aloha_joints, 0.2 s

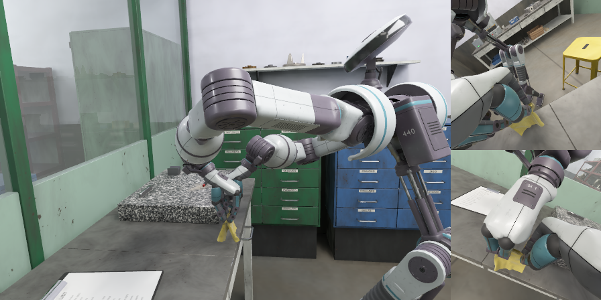R joints 89 -12 -87 105 38 -80 72, 374 458 957, -16 14 -98, 72 70 -2, 0, tips 22 48 153, 26 69 155, 9 56 78. L joints 46 104 -46 121 123 -84 -122, 325 505 958, -3 3 -100, 72 70 0, 0, tips 22 -47 152, 25 -68 154, 9 -56 79. Torso joints 472. Camera -533 1104 1401, 80 -56 -19, -58 -81 -4
[0.802, 1.822, -0.795, 2.109, 2.147, -1.464, -2.129, 0.00, 0.022, -0.047, 0.152, 0.025, -0.068, 0.154, 0.009, -0.056, 0.079, 1.550, -0.206, -1.522, 1.825, 0.669, -1.395, 1.260, 0.00, 0.022, 0.048, 0.153, 0.026, 0.069, 0.155, 0.009, 0.056, 0.078, 0.472]

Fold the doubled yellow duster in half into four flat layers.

[0.800, 1.814, -0.799, 2.098, 2.169, -1.480, -2.142, 0.00, 0.023, -0.055, 0.150, 0.025, -0.062, 0.151, 0.009, -0.055, 0.079, 1.561, -0.208, -1.524, 1.821, 0.705, -1.398, 1.267, 0.00, 0.023, 0.062, 0.149, 0.027, 0.056, 0.151, 0.009, 0.056, 0.078, 0.473]
